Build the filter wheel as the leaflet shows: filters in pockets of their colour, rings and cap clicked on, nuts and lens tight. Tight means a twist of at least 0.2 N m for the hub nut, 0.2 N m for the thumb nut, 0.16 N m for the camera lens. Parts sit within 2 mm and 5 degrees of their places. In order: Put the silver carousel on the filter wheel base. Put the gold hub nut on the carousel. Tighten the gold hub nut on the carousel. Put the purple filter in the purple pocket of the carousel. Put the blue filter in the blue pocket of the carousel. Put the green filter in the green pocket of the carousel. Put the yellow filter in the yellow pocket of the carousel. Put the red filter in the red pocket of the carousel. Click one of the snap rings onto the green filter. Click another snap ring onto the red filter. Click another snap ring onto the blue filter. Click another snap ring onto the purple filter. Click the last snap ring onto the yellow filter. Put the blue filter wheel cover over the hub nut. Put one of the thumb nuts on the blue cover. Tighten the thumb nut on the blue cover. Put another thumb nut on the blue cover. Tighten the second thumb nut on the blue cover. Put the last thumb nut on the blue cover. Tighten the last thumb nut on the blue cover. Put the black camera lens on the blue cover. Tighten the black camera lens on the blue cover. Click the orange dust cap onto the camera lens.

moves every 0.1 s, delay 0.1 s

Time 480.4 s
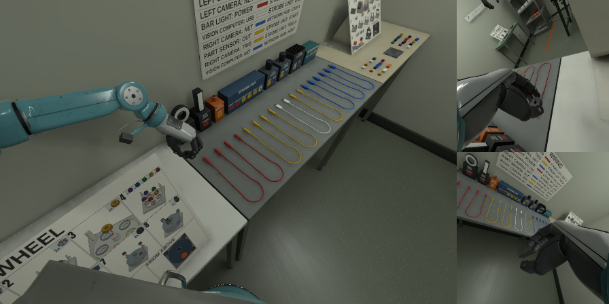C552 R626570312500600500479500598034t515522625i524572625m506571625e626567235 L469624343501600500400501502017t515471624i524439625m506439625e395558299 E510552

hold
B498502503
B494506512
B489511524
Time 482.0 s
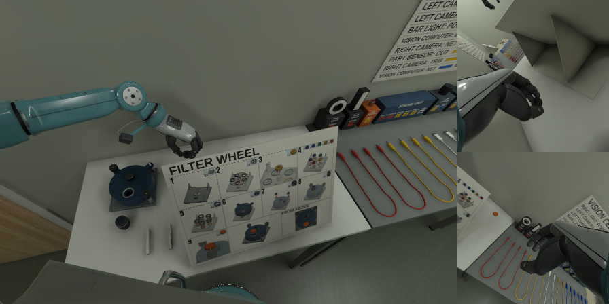C552 R627570312500600500479500598034t515522625i524572625m506571625e629567234 L469624343501600500400501502017t515471624i524439625m506439625e399558302 E510552

B483517537
B488512525
B494506512
hold
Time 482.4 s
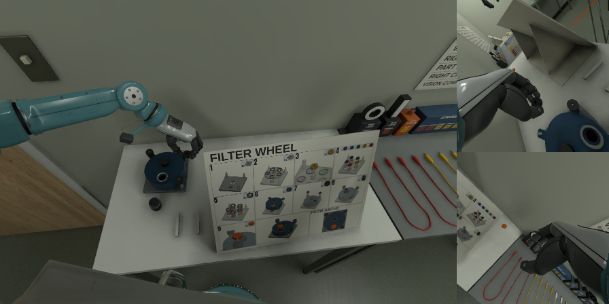C552 R627570312500600500480500598034t515522625i524572625m506571625e627567235 L469624344500600500400500502017t515471624i524439625m506439625e397558300 E510552

hold
hold
hold
hold
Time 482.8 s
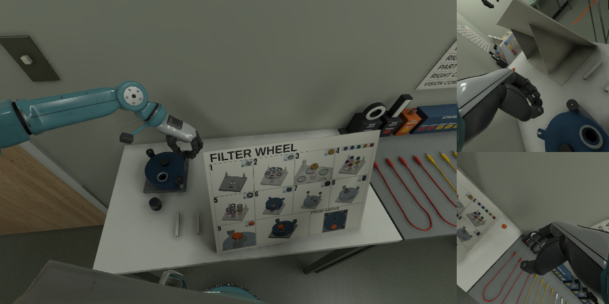C552 R626570312500600500479500598034t515522625i524572625m506571625e626567235 L469624343500600500400500502017t515471624i524439625m506439625e395558299 E510552

hold
L500500501500499500500
L499500506500493500500
L498501511500486500500
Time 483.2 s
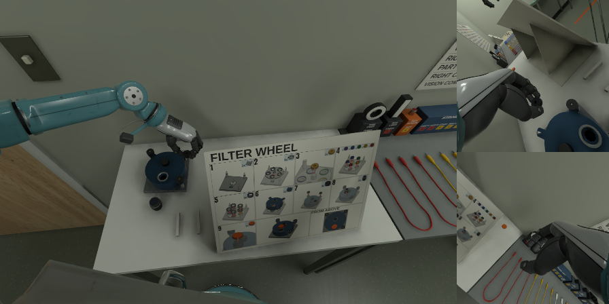C552 R626570312500600500479500598034t515522625i524572625m506571625e626567235 L469624344500600500400500500017t515471624i524439625m506439625e395558299 E510552

L498502518500478500500
L498502523500472500500
L498501523500469500500t502489497i499506498
L497501521501467500500t503487497i498507498m500506498
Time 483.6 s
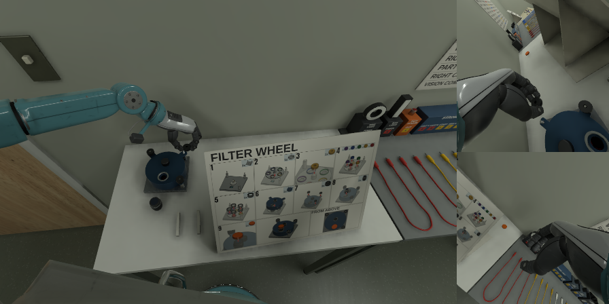C552 R626570312500600500479500598034t515522625i524572625m506571625e626567235 L468625352500600500406500466017t515471624i524439625m506439625e395557299 E510552

L497502516501467500500t503486496m500507497
L497502512500467500500t502485496i498508498
L497502507500466500500
L497502503501466500500
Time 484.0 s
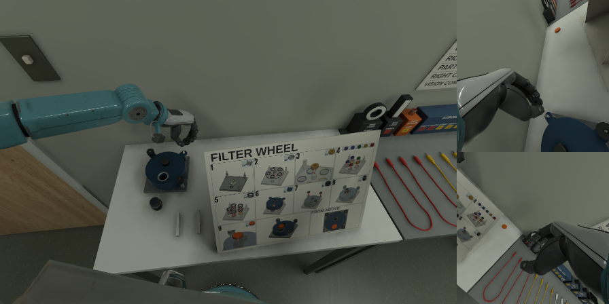C552 R627570312500600500479500598034t515522625i524572625m506571625e626567235 L467625358499600499433499426017t516471624i523439625m507439625e395557299 E510552

L497502501501466500500
L496502501501466500500e508510502
L495502500501466500500e510509504
L495502499500467500500e513510505
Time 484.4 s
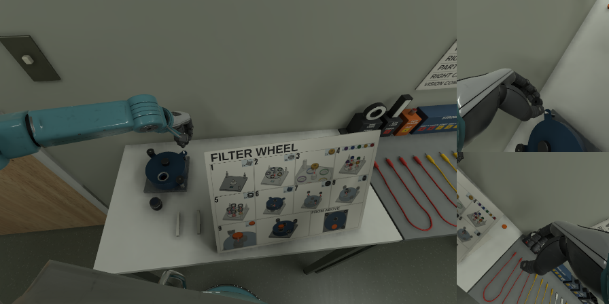C552 R627570312500600500480500598034t515522625i524572625m506571625e626567235 L465626359500600500477500403017t516471624i523439626m507439625e397562299 E510552

L494503499500467500500e516511506
L494502499500468500500e518510507
L495503499500472500500t500485496e517509507
L496505500500478500500
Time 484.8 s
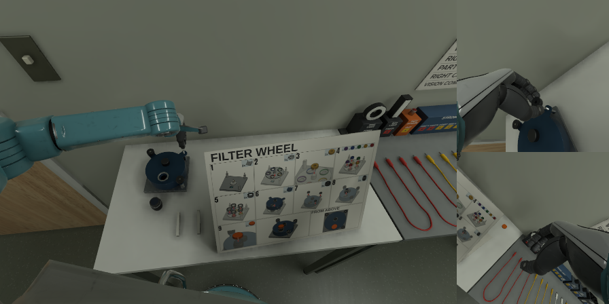C552 R627570312500600500480500598034t515522625i524572625m506571625e626567235 L463627359500600500524500403017t516471624i523439626m507439625e403566301 E510552

L498509500500487501500t499488497i499507497m500505498
L499511500t500490498i500506498m500504499
hold
L500503500t501489497
